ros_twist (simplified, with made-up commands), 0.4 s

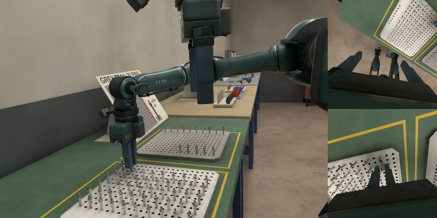R 571 -152 41, 0 0 -100, -33 -94 0, 15. L 397 126 268, 0 0 -100, 0 -100 0, 110. Base. Camera 436 520 319, 5 -98 -19, -100 -4 -7

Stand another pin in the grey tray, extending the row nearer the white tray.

right_twist: {linear: {x: 0.001, y: 0.001, z: -0.005}, angular: {x: 0.00, y: 0.00, z: 0.00}}
right_gripper: {position: 0.000}
left_twist: {linear: {x: 0.000, y: 0.000, z: 0.000}, angular: {x: 0.00, y: 0.00, z: 0.00}}
left_gripper: {position: 0.110}
cmd_vel: {linear: {x: 0.000, y: 0.000}, angular: {z: 0.000}}
